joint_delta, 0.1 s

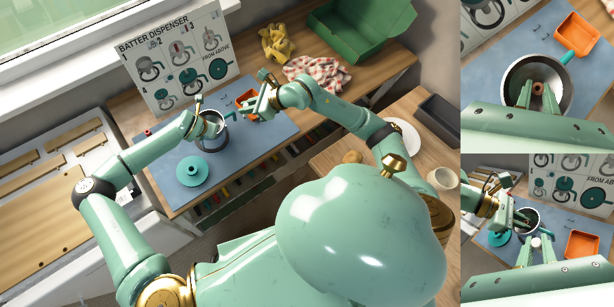R joints 59 35 -49 113 -143 81 -16, 523 -56 206, 43 60 -68, 81 -58 0, 17. L joints 83 32 -92 97 -136 65 15, 555 61 93, 39 -33 -86, -64 -77 1, 21. Torso joints 351. Base. Camera 106 109 877, 38 -10 -92, -30 -95 -2

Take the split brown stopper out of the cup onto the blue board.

R500500500500500500500483 L503500501502501504500479 B500500500
